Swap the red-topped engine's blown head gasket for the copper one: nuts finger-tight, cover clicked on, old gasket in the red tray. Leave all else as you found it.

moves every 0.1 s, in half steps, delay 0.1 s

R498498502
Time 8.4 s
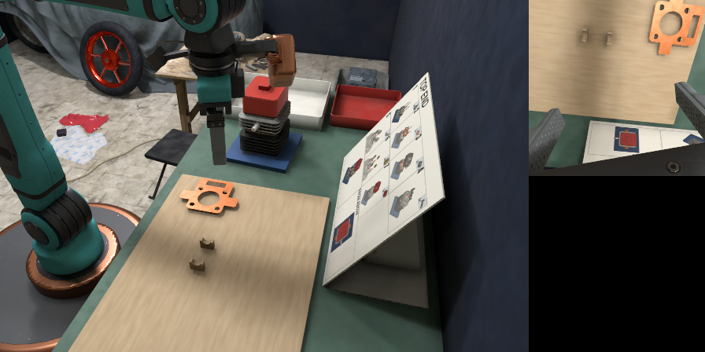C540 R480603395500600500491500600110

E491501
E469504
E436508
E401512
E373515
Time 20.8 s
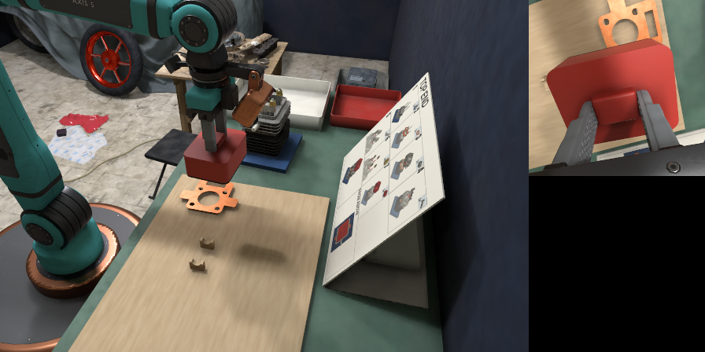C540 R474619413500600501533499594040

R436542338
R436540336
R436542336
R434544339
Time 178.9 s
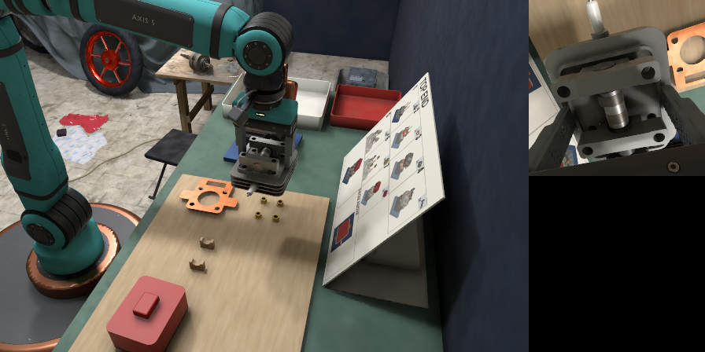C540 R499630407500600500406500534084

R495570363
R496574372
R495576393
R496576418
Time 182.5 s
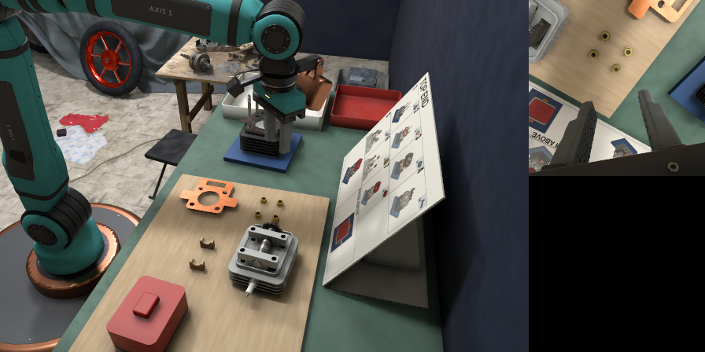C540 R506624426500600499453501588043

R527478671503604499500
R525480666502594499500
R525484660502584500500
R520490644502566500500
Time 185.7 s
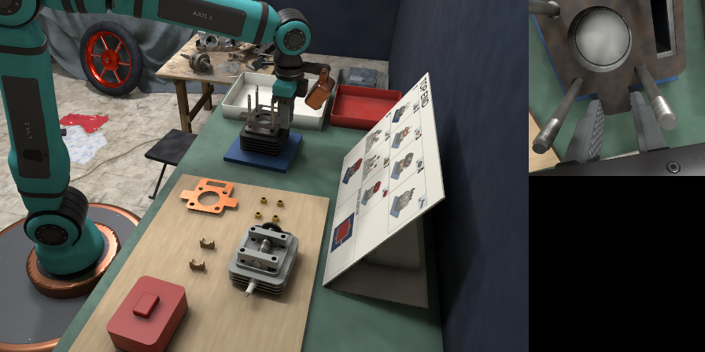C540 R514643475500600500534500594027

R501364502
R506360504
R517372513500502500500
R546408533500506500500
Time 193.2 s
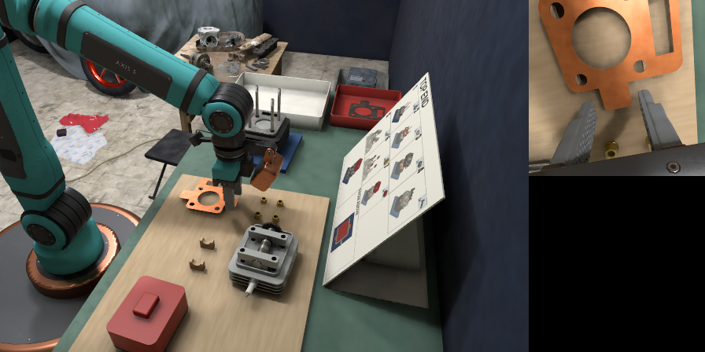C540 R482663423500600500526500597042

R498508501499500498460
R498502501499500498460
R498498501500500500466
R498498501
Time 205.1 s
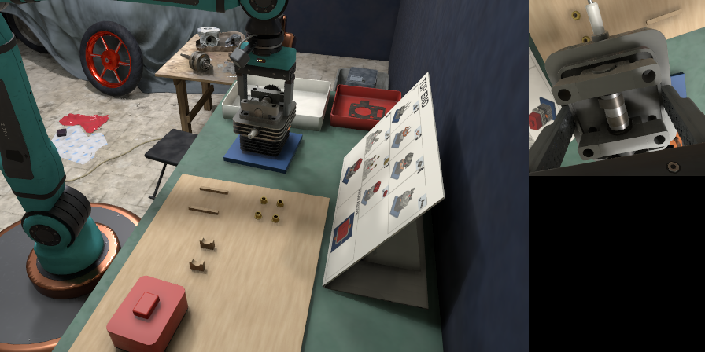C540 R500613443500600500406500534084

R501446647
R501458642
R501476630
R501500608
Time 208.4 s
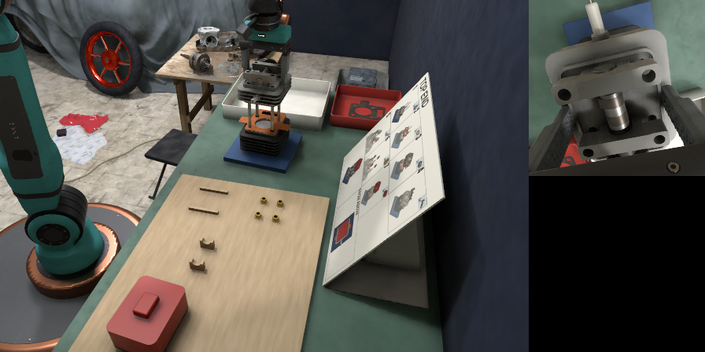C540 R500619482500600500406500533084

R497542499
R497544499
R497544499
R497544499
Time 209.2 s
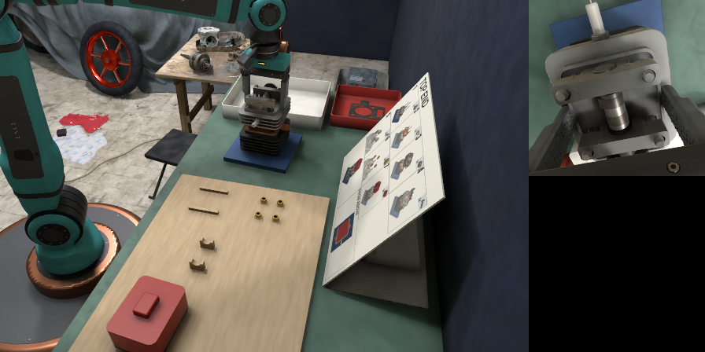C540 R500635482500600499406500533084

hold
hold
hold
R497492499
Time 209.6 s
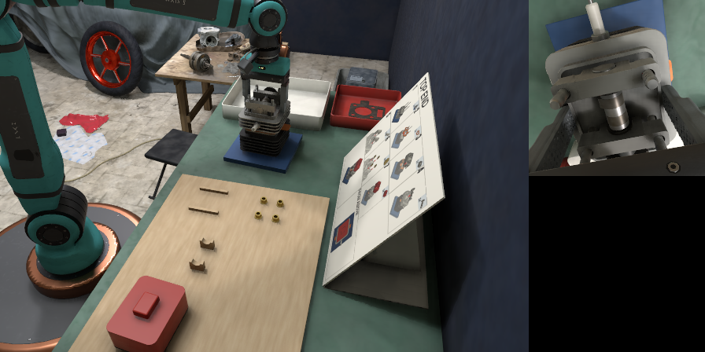C540 R500637482500600500406500534084

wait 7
R497490499500500500514
R497498499500500500512
hold
hold
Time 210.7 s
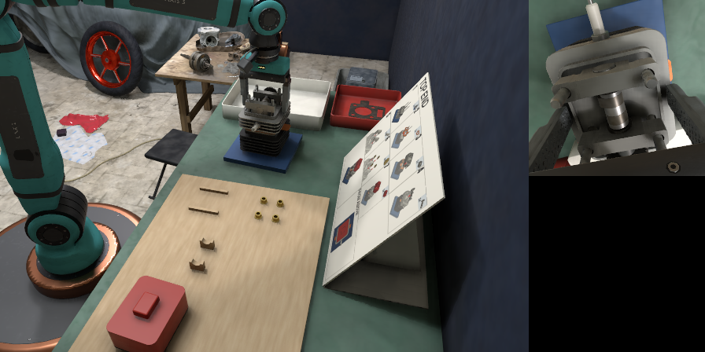C540 R500636482500600500406500534097

R500502500
R500490500
R500474500
R498446501
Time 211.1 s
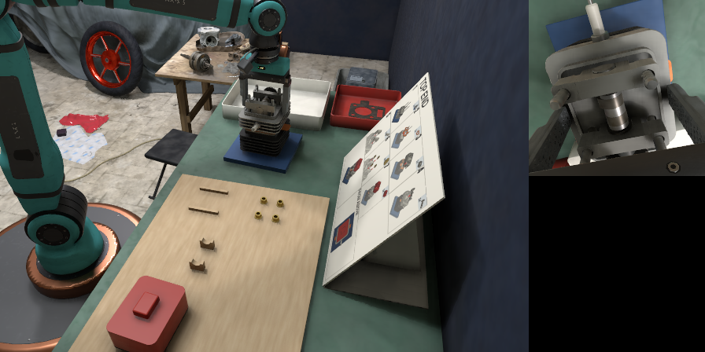C540 R500637482500600500406500534096

R497418499
R499402490
R502400476502500499460
R506422445502506499460
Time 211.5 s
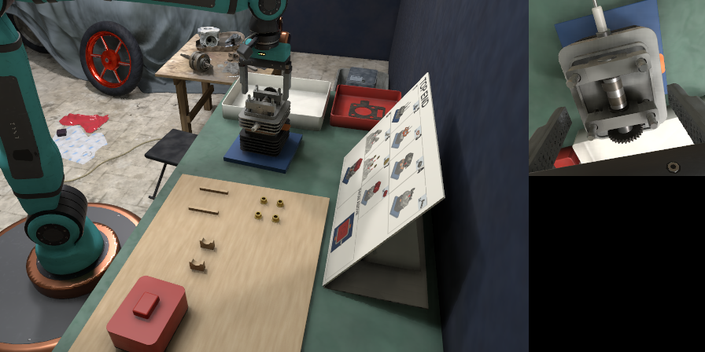C540 R500626482500600500406500534096

R511454411500514500460
R513494378500534500460
R517528356500560500500
R518554346500586500500
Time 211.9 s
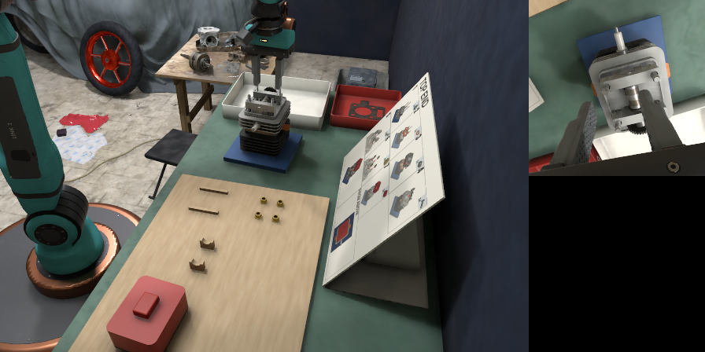C540 R502617470500600500408500540032

R518570343498606501500
R519584347498618501500
R517596353497624500500
R515610369498620499500
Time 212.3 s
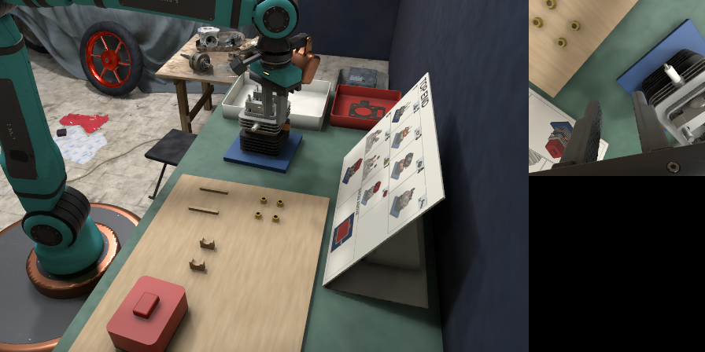C540 R506629443500600501447499585031

R511620389498612499500
R509622417498596499500
R506614446498576500500
R502594470498554500500
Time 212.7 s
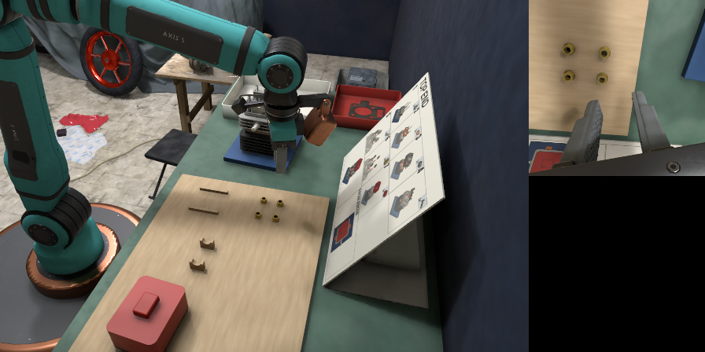C540 R508645427500600501499499600031

R499574488498534500500
R497548496498520500500
R498526500
hold
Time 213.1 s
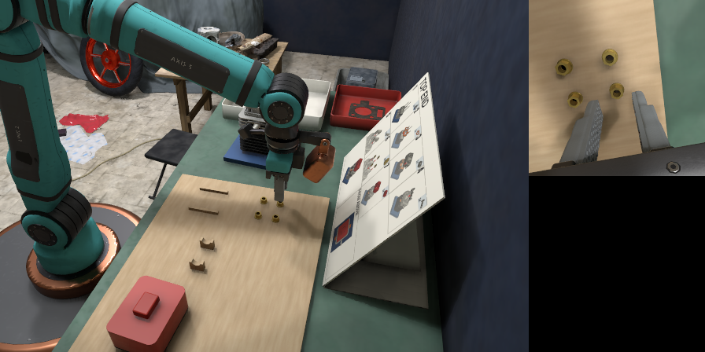C540 R508659423500600501524500597031

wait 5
R499498502
hold
hold
hold
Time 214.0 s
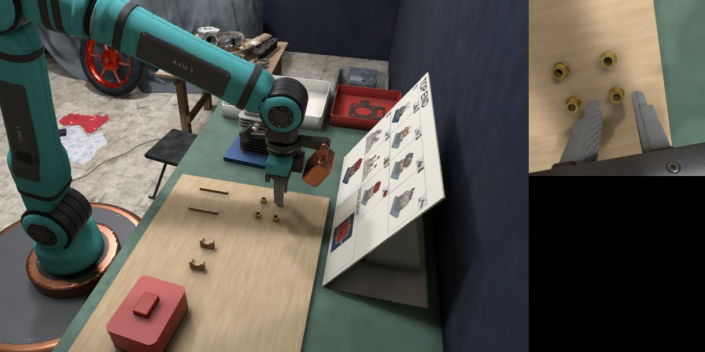C540 R508660423500600500526500597031

R496510501
R496522501
R496528501
R498524501
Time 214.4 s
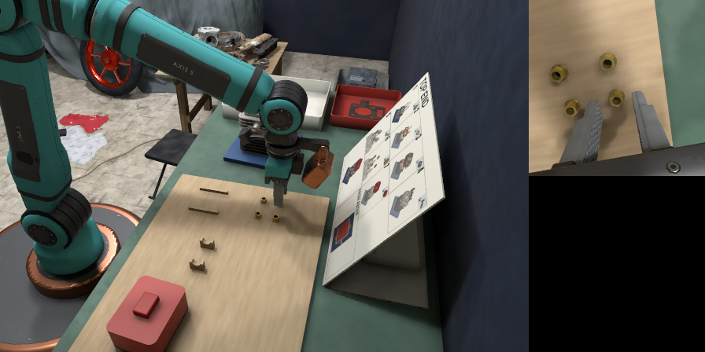C540 R508662423500600500526500597031

R498514501499502498500
R498506501499502498476
hold
hold
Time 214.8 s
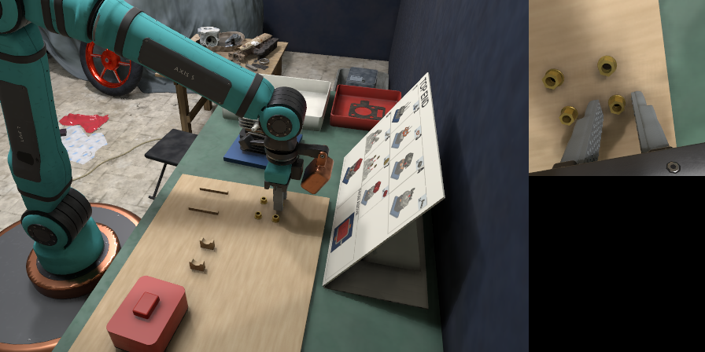C540 R508665423500600500527500596019

hold
R498494501500498500500
R499476502500494500500
R499452502500484500500
R498422509500452500500
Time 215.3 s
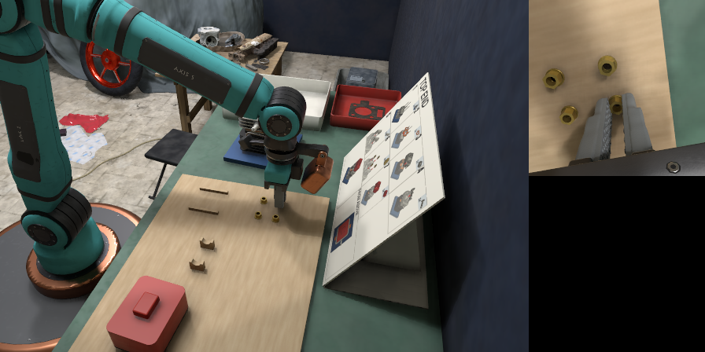C540 R508665423500600500526500597012

R496400516500418500500
R497392527500388500500
R494394536500374500500
R495406546500368500500
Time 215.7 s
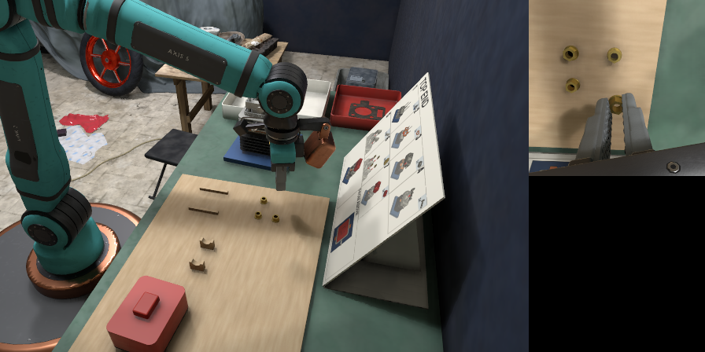C540 R508651425500600500490500599012

R495416553500366500500
R495426558500366500500
R492432562500366500500
R492438566501366501500
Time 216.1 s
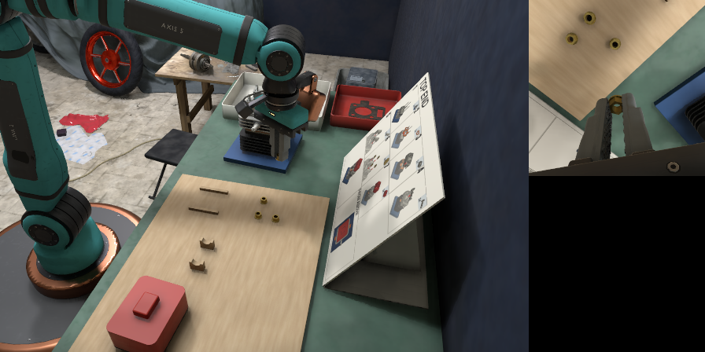C540 R507637433501600500425501566012

R493444570501364502500
R493448573501364502500
R492452576500364500500
R492452582500366500500
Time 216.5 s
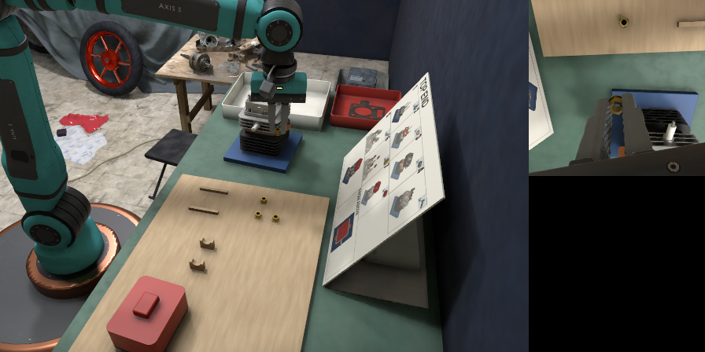C540 R506628443500600500400500497012

R491452586500366500500
R491456592500366500500
R492462598500370500500
R492480591500386500500
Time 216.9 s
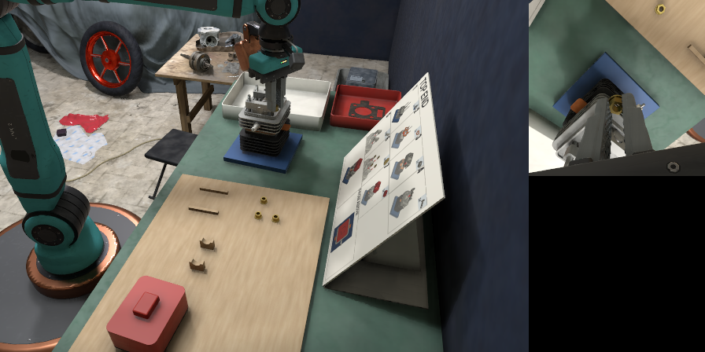C540 R505621457500600500429500430012

R493498578500408500500
R494516552501436502500
R495524529500460500500
R496520511
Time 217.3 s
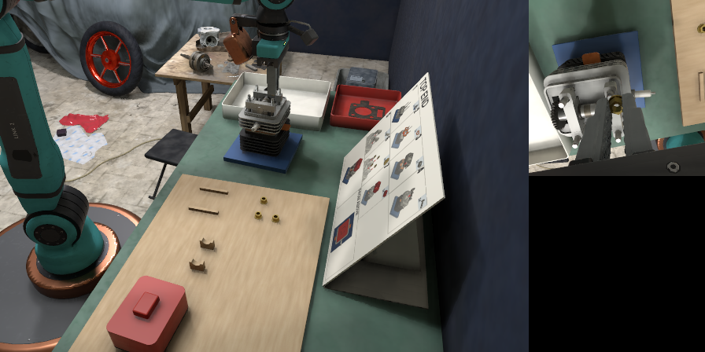C540 R504620471500600500480500402012

hold
R498502500502498500500
hold
hold
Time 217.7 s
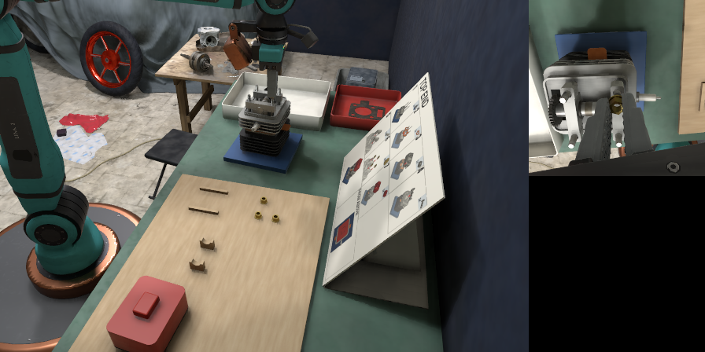C540 R504622472500600500486500401012

R498498500500500500500
hold
R500498500
R500498498
R500500498
R500502498
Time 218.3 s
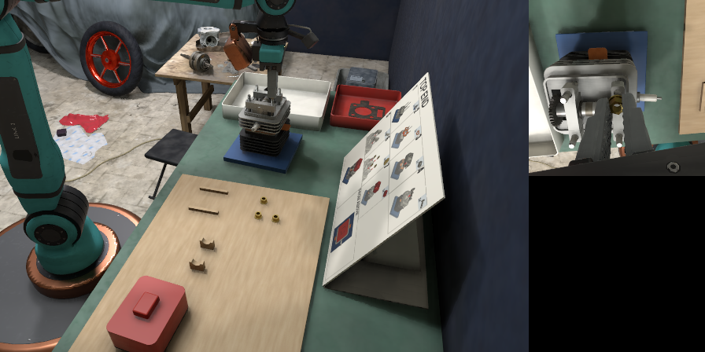C540 R504622472500600500486500401012

R498506500
R498510500
R498512500
R498514500
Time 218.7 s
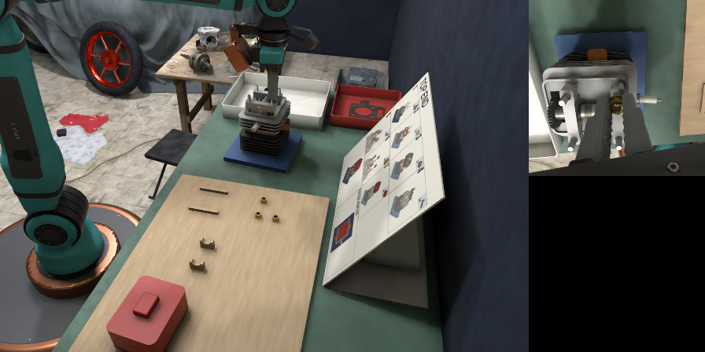C540 R505624471500600500486500401012

R498514498
R498514500
hold
hold
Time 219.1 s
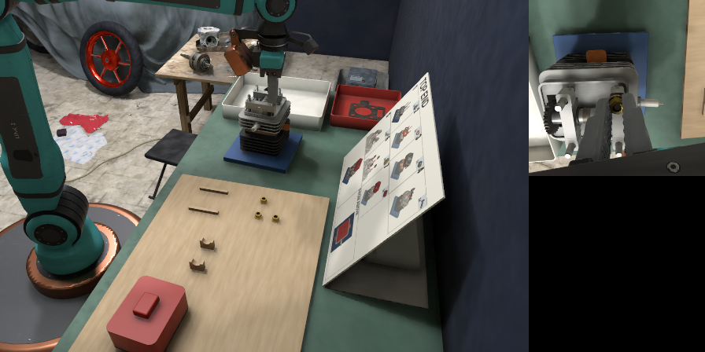C540 R505626471500600500486500401012

hold
hold
R498502502500508500500
R498502502500544500500
R498502500500588500500
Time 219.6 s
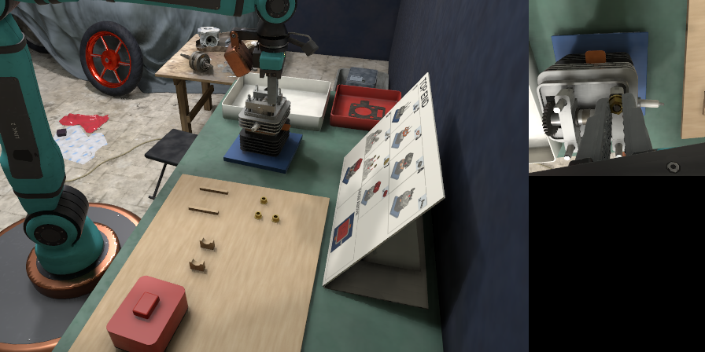C540 R505626471500600500484500401012

R498502500500622500500
R498502501502638499500
R498502501502644499500
R498502501502646499500
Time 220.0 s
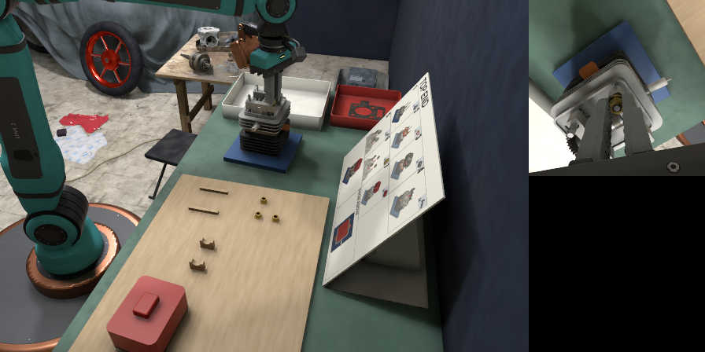C540 R504626471500600500422500437012

R497502500501646498500
R497502501501644498500
R498502501501644498500
R498502502500644500500
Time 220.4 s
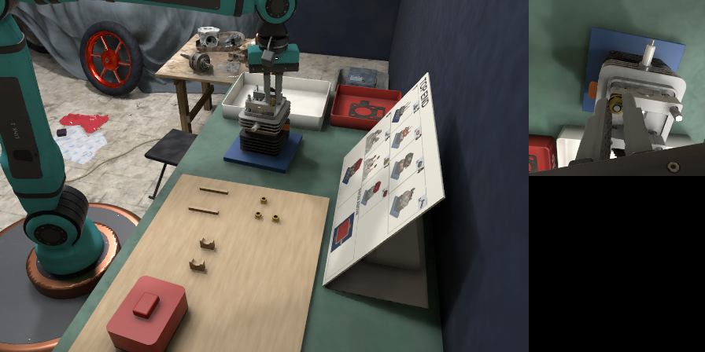C540 R504626471500600500401500512012

R498502502500646500500
R499502503500646500500
R498502501500646500500
R497502503501646499500
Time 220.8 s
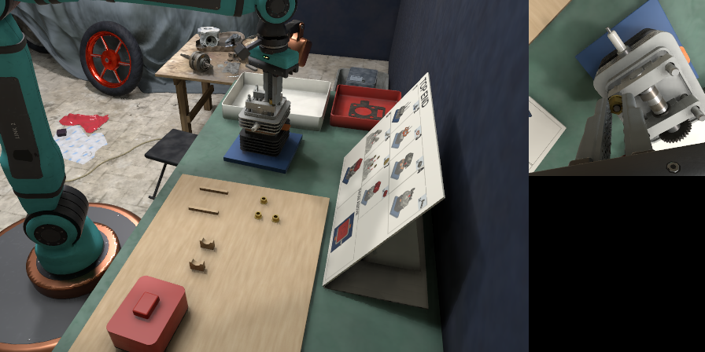C540 R504626471500600500432500574012

R499502502501646498500
R497502501501644498500
R498502501500644500500
R498502502500644500500
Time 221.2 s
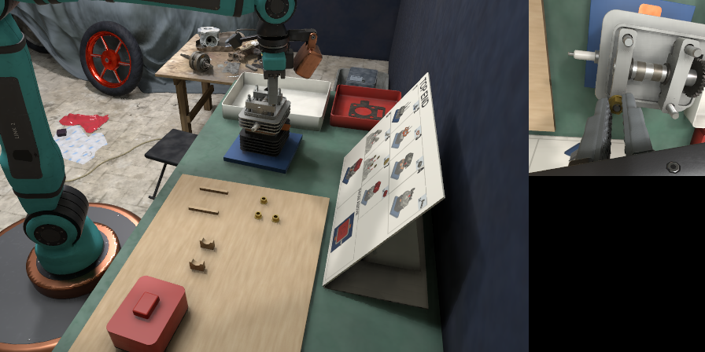C540 R504626471500600500506500600012

R498502502500646500500
R499502503500646500500
R498502501500646500500
R499502501500646500500
